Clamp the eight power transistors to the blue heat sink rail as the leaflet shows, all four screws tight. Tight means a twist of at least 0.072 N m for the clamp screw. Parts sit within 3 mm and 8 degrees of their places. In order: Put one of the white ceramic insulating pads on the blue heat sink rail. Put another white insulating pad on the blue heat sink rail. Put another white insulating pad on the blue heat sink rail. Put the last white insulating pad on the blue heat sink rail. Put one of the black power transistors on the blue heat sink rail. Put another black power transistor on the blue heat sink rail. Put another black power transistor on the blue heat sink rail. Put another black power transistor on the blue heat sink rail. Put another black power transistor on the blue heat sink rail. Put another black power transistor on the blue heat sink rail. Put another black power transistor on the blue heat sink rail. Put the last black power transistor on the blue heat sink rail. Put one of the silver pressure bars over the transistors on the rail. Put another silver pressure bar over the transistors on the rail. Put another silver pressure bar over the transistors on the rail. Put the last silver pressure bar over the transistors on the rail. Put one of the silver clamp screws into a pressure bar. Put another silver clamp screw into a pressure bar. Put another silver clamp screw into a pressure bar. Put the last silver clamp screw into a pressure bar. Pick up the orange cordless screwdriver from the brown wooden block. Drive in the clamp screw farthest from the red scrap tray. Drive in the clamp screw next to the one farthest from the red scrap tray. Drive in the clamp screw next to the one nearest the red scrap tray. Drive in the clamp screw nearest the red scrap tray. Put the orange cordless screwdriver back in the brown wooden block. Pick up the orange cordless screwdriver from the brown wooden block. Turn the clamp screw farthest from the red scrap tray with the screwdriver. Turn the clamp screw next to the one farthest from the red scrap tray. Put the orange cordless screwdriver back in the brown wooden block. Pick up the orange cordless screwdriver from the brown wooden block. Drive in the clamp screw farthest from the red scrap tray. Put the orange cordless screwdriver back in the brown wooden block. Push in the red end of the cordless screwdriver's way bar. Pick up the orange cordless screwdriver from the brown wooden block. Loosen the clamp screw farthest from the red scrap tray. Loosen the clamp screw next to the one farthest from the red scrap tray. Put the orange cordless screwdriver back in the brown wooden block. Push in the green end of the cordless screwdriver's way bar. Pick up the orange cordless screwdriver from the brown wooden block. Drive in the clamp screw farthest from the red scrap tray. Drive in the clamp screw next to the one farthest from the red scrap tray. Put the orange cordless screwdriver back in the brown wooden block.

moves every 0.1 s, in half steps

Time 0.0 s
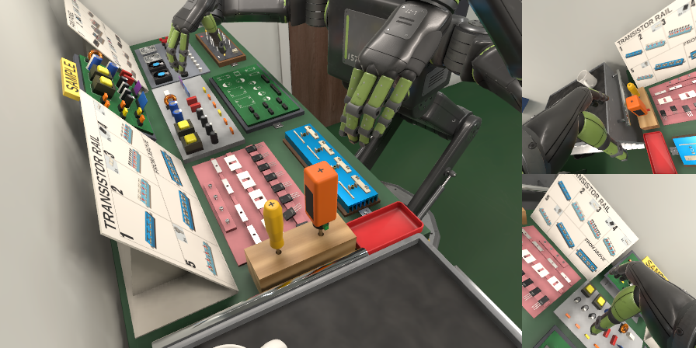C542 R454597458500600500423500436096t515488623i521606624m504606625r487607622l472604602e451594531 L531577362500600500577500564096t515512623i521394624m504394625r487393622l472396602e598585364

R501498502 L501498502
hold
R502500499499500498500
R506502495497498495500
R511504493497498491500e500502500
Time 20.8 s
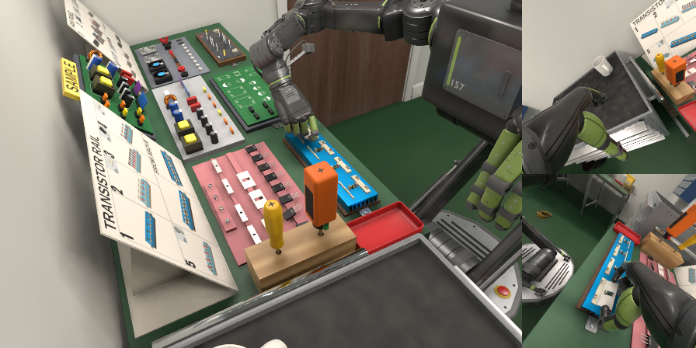C542 R511649448512599505541500409032t516515608i516579609m506545564r490542557l479541552e524606533 L559576325500600500587500549096t515512623i521394624m504394625r487393622l472396602e625585315

R501508502495500509500
R501510502498500508500
R499510502498500508500
R499512502497500510500
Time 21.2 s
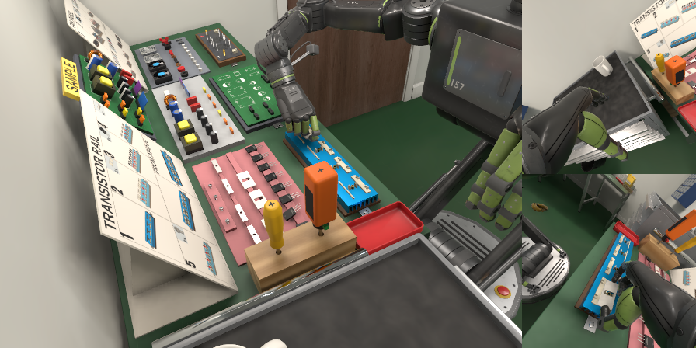C542 R511649448505600502541500409032t516515608i516579608m506545564r490542557l479541552e525606535 L560576325500600500587500549096t515512623i521394624m504394625r487393622l472396602e625585315

R501512502497500510500
R502512501498500508500
hold
hold
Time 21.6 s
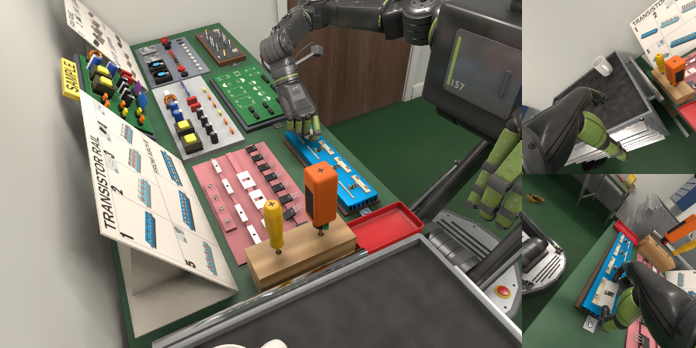C542 R511649447500600499541499409032t516515608i516579607m506545564r490542557l479541552e527606537 L560576325500600500587500549096t515512623i521394624m504394625r487393622l472396602e625585315

R502508501
R502504501
R502500501
R502496501502500501500
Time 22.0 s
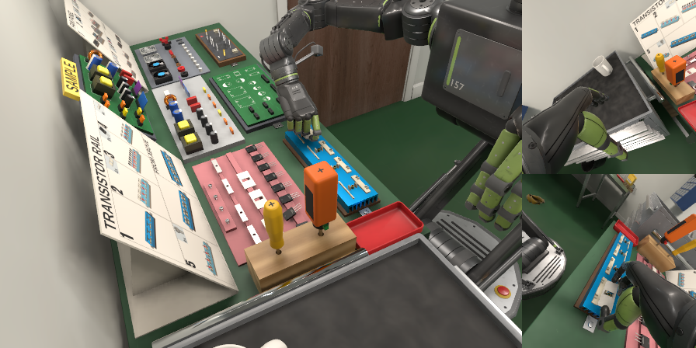C542 R511649448500600500541500409032t516515608i516579608m506545564r490542557l479541552e527606537 L559577325500600500587500549096t515512623i521394624m504394625r487393622l472396602e625585315

R502492501
R500490500
R500486500
R502486501
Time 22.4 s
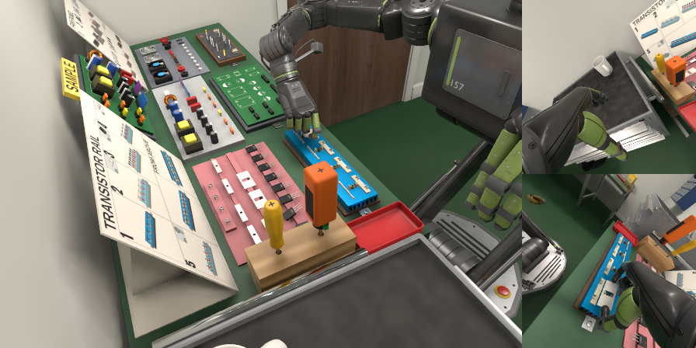C542 R511647448500600500541500409032t516515608i516579609m506545564r490542557l479541552e526605537 L559576325500600500587500549096t515512623i521394624m504394625r487393622l472396602e625585315

hold
hold
hold
R500498500505500489500
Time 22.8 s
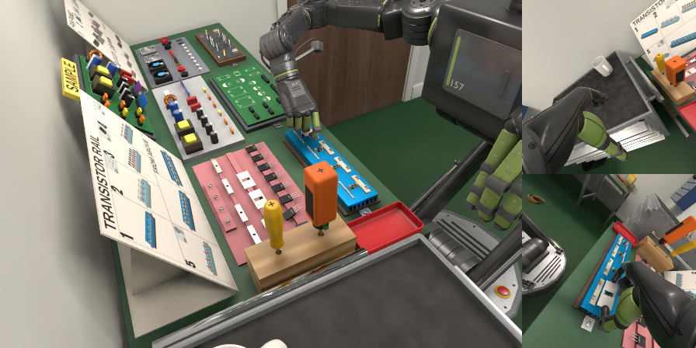C542 R511647448501600501541501409032t516515608i516579609m506545564r490542557l479541552e526605537 L559576325500600500587500549096t515512623i521394624m504394625r487393622l472396602e625585315

R498498499509500478500
R496498499509500476500
R498500499511500476500
R500500500511500476500
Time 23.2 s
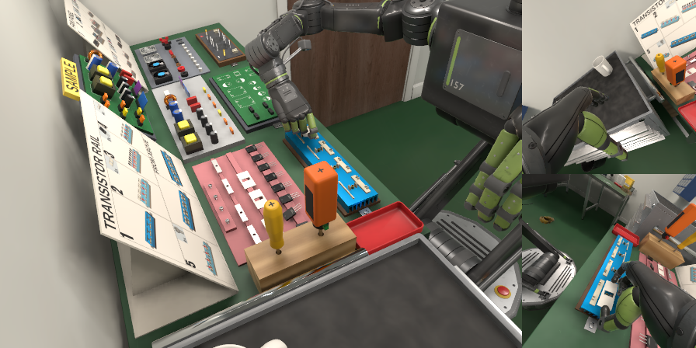C542 R511647448522597510541500409032t515515608i516579609m506545564r490542557l479541552e522607530 L559577325500600500587500549096t515512623i521394624m504394625r487393622l472396602e625585315

R498500499511500476500e483502472
R500500500507500485500
hold
hold
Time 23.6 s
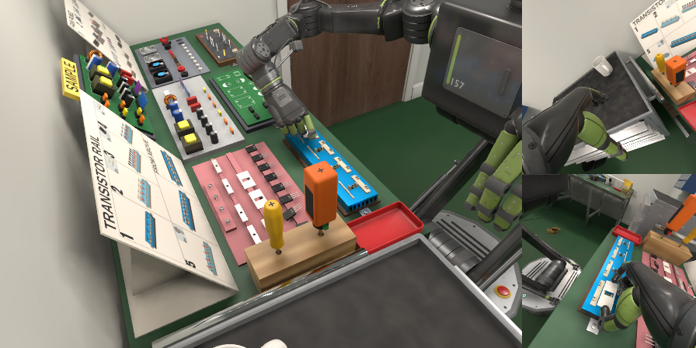C542 R511647448528595512541500409032t515515608i516579609m506545564r490542557l479541552e520607528 L559577325500600500587500549096t515512623i521394624m504394625r487393622l472396602e626585315

R502498501
hold
R502500501
R504502501
R503502503
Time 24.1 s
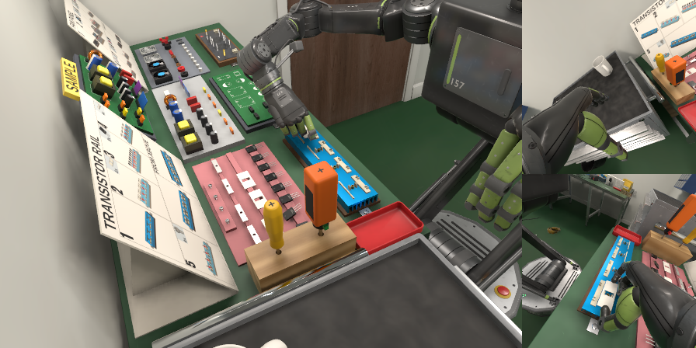C542 R511647448528595512541500409032t515515608i516579609m506545564r490542557l479541552e520607528 L559577325500600500587500549096t515512623i521394624m504394625r487393622l472396602e626585315

R501502502
R502502501
R502502501
R501502498
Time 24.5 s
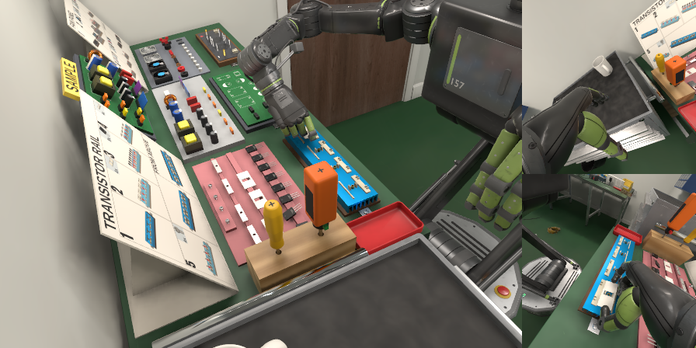C542 R512648448528595512541500409032t515515608i516579609m506545564r490542557l479541552e521608528 L559577325500600500587500549096t515512623i521394624m504394625r487393622l472396602e626585315

R501502498
R501502498
R502504499
R502508501
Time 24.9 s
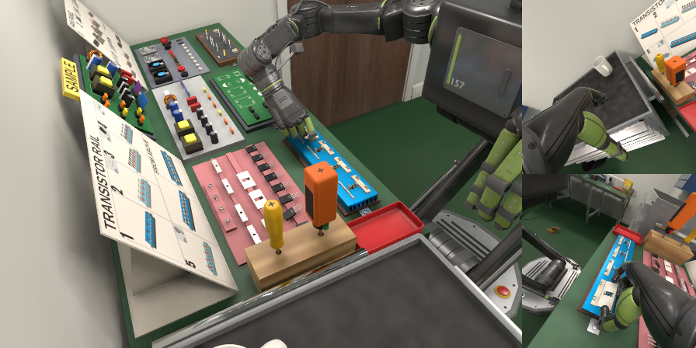C542 R511649447528595512541500409032t516515608i516579609m506545564r490542557l479541552e520608528 L559576325500600500587500549096t515512623i521394624m504394625r487393622l472396602e625585315

R502510501
R502512501
R500512500
R499512502
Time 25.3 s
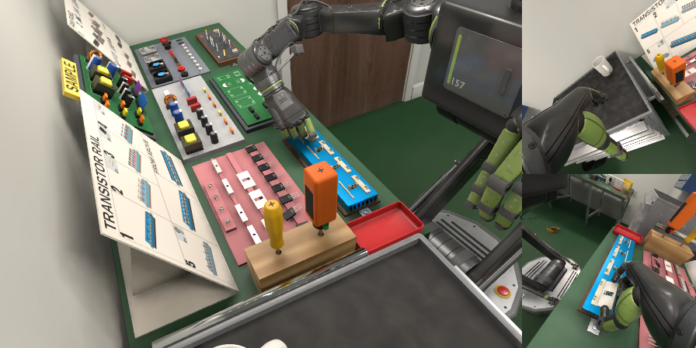C542 R511649447528595512541499409032t517515608i516579608m506545564r490542557l479541552e520608528 L560576325500600500587500549096t515512623i521394624m504394625r487393622l472396602e625585315

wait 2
R500506500t497505500
R500502500
R500498500
R500496500
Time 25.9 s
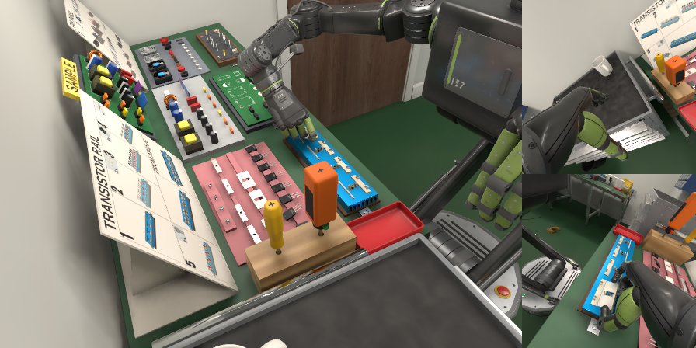C542 R512649447528595512541499409032t516515608i516579608m506545564r490542557l479541552e520608528 L559577325500600500587500549096t515512623i521394624m504394625r487393622l472396602e625585315

R500494500
R500494500
R500494500
hold
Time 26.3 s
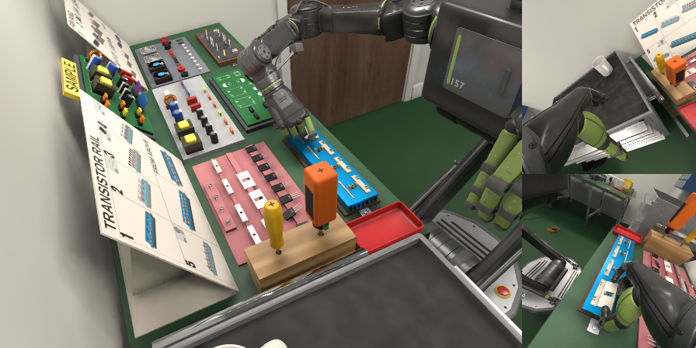C542 R511648447528595512541500409032t514515608i516579609m506545564r490542557l479541552e520608527 L559577325500600500587500549096t515512623i521394624m504394625r487393622l472396602e625585315

hold
hold
R499496502
R498496501
